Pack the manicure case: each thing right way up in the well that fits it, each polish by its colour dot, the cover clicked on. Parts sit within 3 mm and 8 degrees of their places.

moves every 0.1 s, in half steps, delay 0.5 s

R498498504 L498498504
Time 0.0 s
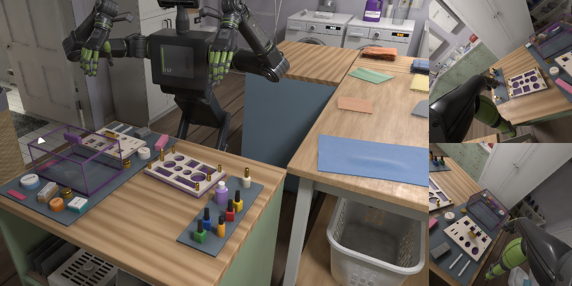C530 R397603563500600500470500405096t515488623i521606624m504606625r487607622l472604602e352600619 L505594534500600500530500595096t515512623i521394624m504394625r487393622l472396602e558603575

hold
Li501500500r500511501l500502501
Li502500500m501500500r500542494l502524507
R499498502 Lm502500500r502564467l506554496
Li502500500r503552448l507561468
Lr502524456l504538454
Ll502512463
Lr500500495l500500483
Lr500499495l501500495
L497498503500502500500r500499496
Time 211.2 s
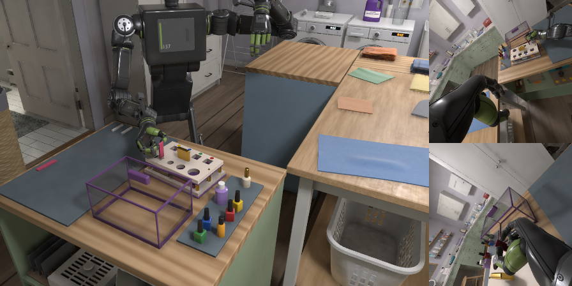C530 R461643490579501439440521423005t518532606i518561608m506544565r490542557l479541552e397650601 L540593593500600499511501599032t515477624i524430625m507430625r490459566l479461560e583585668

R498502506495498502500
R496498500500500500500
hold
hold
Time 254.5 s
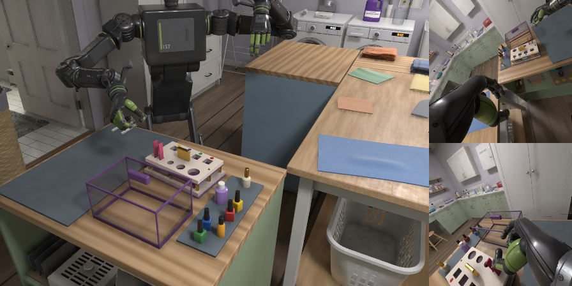C530 R443628496574558467465493407014t517527607i517567608m506544574r490540566l479539559e357614583 L540593593500600499511501599032t515477624i524430625m507430625r490459566l479461560e583586668

R495492485509492532500t499495502i499505502
R497492486509492532500t499496503i499505504
R497492486507490531500t499495505i499505505
R497492486507490531500t500495505i500505507
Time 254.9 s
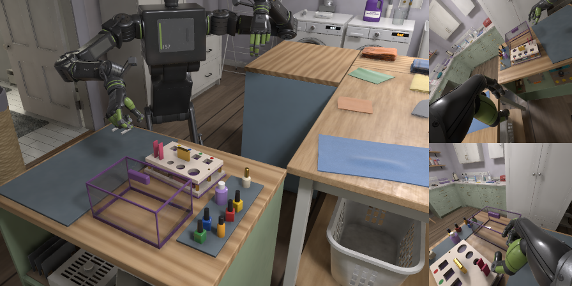C530 R441627493561576477474492404022t516521607i517573608m506543574r490540566l479539559e360607577 L540593593500600499511501599032t515477624i524430625m507430625r490459566l479461560e583586668

R497492486507492531500t500495507i500504507
R496492488508492529500i500503506
R496494490508492527500t500496507i500503506
R496494490506492526500i500503505
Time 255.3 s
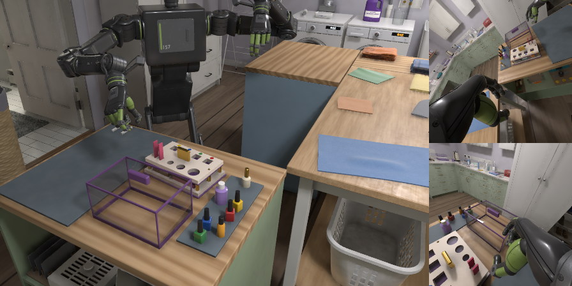C530 R440626490542590486483493402032t515515609i515580610m506543574r490540566l479539559e367600571 L540593593500600499511501599032t515477624i524430625m507430625r490459566l479461560e583586668

R497494490504494521500t502496506i500503505
R499496493504494517500t500497504i500502503
R497496497503496514500t500499503
R496498498501498509500t501499501
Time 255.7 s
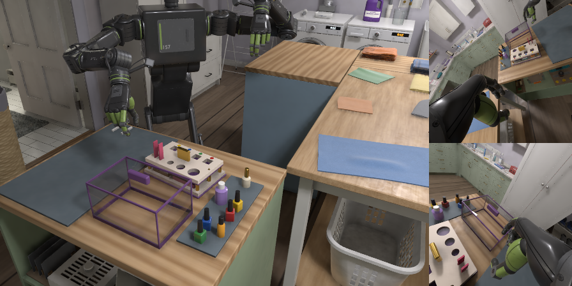C530 R439626487521598494491496400041t515509616i515586618m506543574r490540566l479539559e376595567 L540593593500600499511501599032t515477624i524430625m507430625r490459566l479461560e583586668

hold
R497498501t499499500
R497496501500500500500
hold
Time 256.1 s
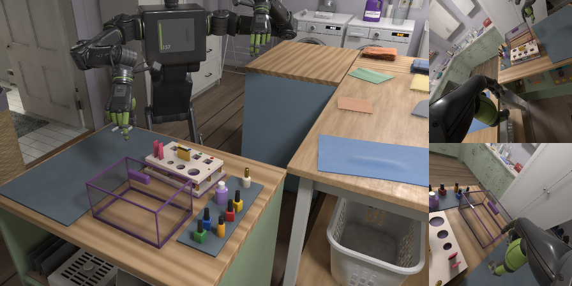C530 R438625484505600499497500400048t516504623i515590625m506543574r490540566l479539559e383591564 L540593593500600499511501599032t515477624i524430625m507430625r490459566l479461560e583586668

R499498502
Rt500498500i501503500m500500504
Rt500494501i504508501m499502521
Rt500489500i506512500m499522542
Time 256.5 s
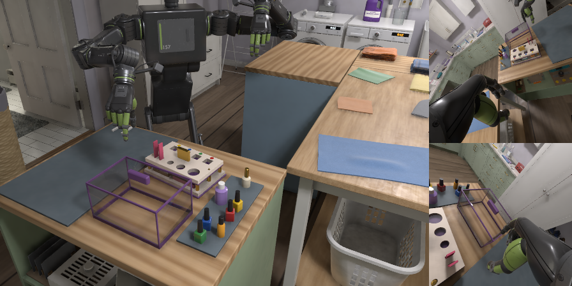C530 R438625484500600500498500400049t516503624i515590625m506543574r490540566l479539559e385590564 L540593593500600499511501599032t515477624i524430625m507430625r490459566l479461560e583586668

Rt500488499i506511499m500555545
Rt500491498i505507498m501554529
Ri503503499m501541509
Rm501518500
hold
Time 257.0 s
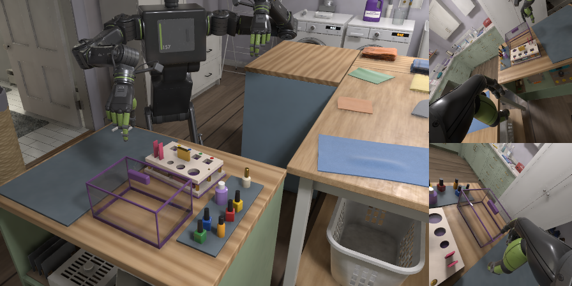C530 R438625484500600500498500400053t515501625i516594625m506543581r490540566l479539559e385590564 L540593593500600499511501599032t515477624i524430625m507430625r490459566l479461560e583586668

hold
B504503500
B511508499
B519514498
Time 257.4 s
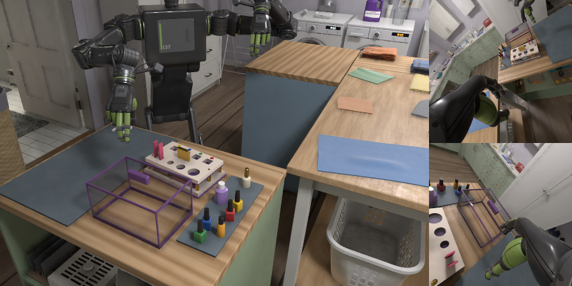C530 R438625484500600500498500400096t515488623i523605624m506598626r490540566l479539559e385590564 L540593593500600499511501599032t515477624i524430625m507430625r490459566l479461560e583586668

B527519498
B534524498
B540528498
B545531497
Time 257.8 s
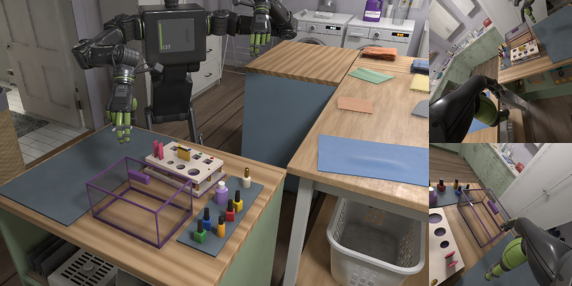C530 R438625484500600500498500400096t515488623i523606624m506606625r490540566l479539559e386590563 L540593593500600499511501599032t515477624i524430625m507430625r490459566l479461560e583586668

B548534497
B551536496
B553537496
B554538496
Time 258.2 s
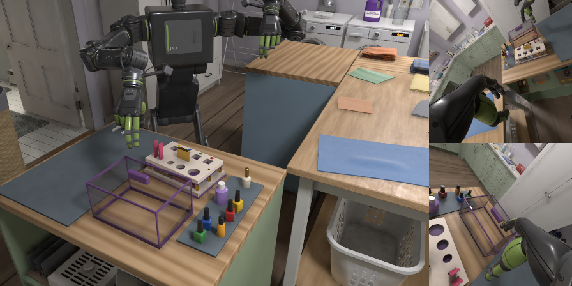C530 R448625476501600500498500400096t515488623i523606624m506606625r490540566l479539559e396590556 L551593584500600499512501599032t515477624i524430625m507430625r490459566l479461560e594586659

B552536497
B551535497
B548534497
B543531497
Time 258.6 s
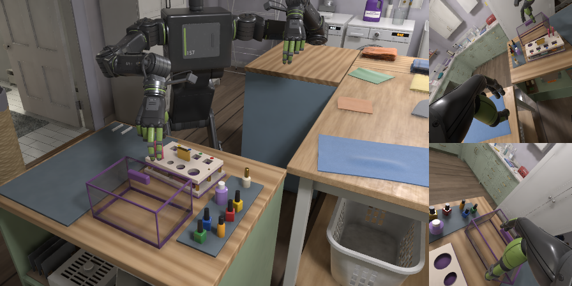C530 R467625460500600500497500400096t515488623i523606624m506606625r490540566l479539559e416590541 L571593568500600499513501599032t515477624i524430625m507430625r490459566l479461560e615586642

B537526497
B531521498
B525517498
B517512499
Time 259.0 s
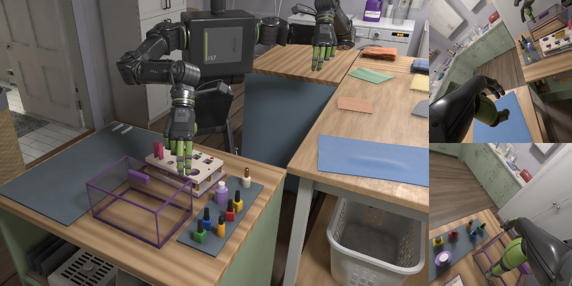C530 R488625443500600500496500400096t515488623i523606624m506606625r490540566l479539559e437590524 L593593550500600499514501599032t515477624i524430625m507430625r490459566l479461560e637586624

B508507499
hold
hold
hold
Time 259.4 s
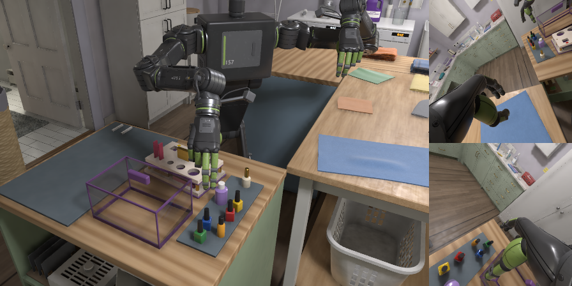C530 R503625430500600500495500400096t515488623i523606624m506606625r490540566l479539559e452590512 L609593536500600499514501599032t515477624i524430625m507430625r490459566l479461560e654586610

hold
hold
hold
hold
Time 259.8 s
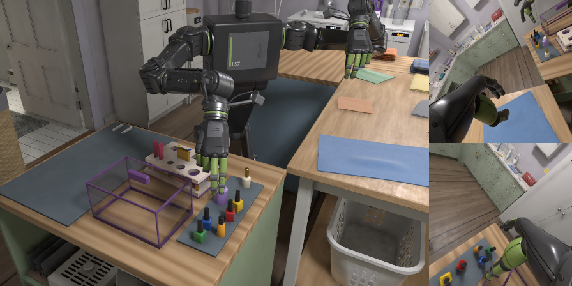C530 R507625427500600500494500400096t515488623i523606624m506606625r490540566l479539559e456590509 L613593533500600499515501599032t515477624i524430625m507430625r490459566l479461560e658586606

R498496506
hold
hold
R500504500t500502501i500498501m500498500
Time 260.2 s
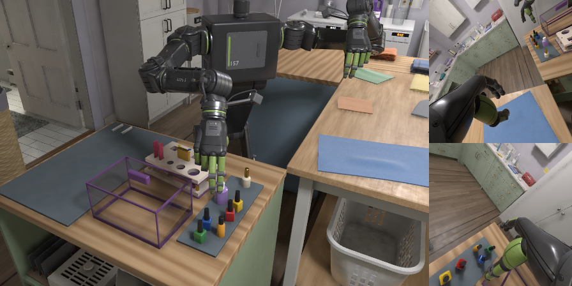C530 R506625427500600500494500400096t515488623i523606624m506606625r490540566l479539559e457590509 L612593533500600499515501599032t515477624i524430625m507430625r490459566l479461560e658586606

R501510498t500505501i500494501m500495500
R501516498
R502524501t500511501i500490500m500490500
R503532499t500510501i500495500m500495500
